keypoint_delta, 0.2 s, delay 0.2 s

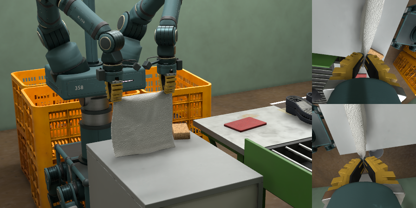R -155 503 1722, 0 100 0, 43 -1 -90, 1. L 29 502 1810, 0 100 0, -43 0 90, 2. Camera 722, -1 29 96, 100 2 0

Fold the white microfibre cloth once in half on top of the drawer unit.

R522527450508502486511497478 L522527451509502484512497476
